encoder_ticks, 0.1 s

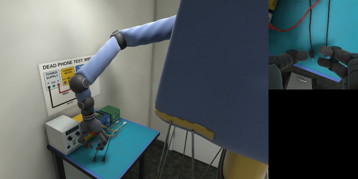R joints 80 2 -115 103 -69 -10 -17, 502 146 57, -9 -4 -100, -88 -47 10, 20, tips 0 -22 159, 15 21 160, -15 21 160. Torso joints 913. Camera -67 614 660, 53 -77 -35, -82 -57 1
2957,2068,735,3218,1267,1931,1850,20,0,-22,159,15,21,160,-15,21,160,913

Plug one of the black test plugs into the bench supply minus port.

2954,2051,720,3208,1276,1920,1785,20,0,-22,159,15,21,160,-15,21,160,913
